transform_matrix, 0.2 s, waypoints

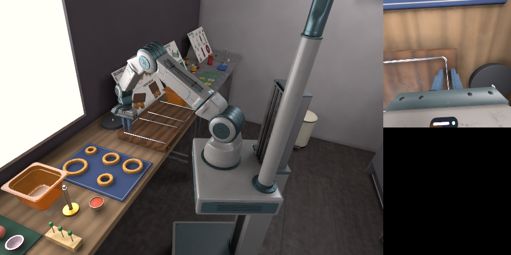R 513 -375 57, 0 0 -100, 94 -35 0, 18. Base. Camera 256 780 833, -7 -83 -55, -100 4 7
matrix: 0.348 0.937 0.001 0.513 0.937 -0.348 0.001 -0.375 0.001 0.000 -1.000 0.057; gripper: 0.018
base: 0.000 0.000 0.000

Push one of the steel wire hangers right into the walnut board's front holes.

matrix: 0.348 0.937 0.000 0.513 0.937 -0.348 0.001 -0.375 0.001 0.000 -1.000 0.056; gripper: 0.000
